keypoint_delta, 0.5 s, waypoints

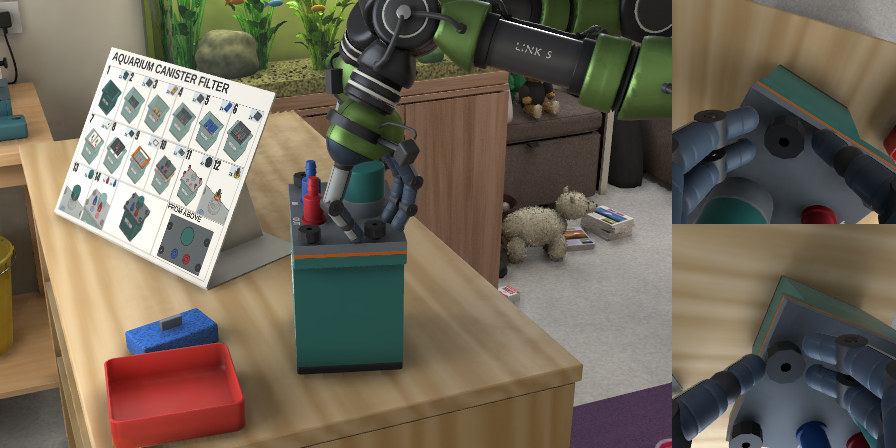R 26 462 1233, 3 99 -15, 54 -14 -83, 24, tips 0 -20 143, 12 20 145, -12 21 145. L 37 463 1056, 10 99 11, -86 14 -49, 34, tips 0 26 145, 12 -24 147, -12 -25 147. Base. Camera 672, -1 40 92, 100 2 0

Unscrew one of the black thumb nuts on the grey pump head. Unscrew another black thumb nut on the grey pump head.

R510499498504500516454499493t500497502i500503501m500503501 L494499508504499514509502453t500500500i500500500m500500500 B500500500
